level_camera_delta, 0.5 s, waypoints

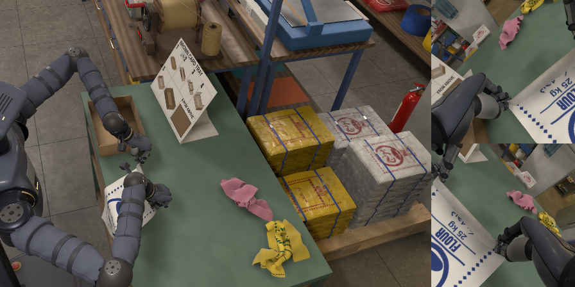R -72 1296 931, -8 100 -4, 79 9 60, 0, tips 19 40 125, 25 53 126, 7 50 125, -10 43 56, -22 42 51. L -151 1295 1132, -9 100 -3, -96 -9 -26, 0, tips 14 -44 123, 25 -52 126, 5 -45 122, -10 -43 56, -22 -42 51. Base. Camera 2270, 8 72 69, 99 -11 0

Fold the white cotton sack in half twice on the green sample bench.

R602563538503501491500t499527488i496487495m498489494r500500500l501500500 L602563542503500492500t504480491i495516493m500505497r500500500l501501501
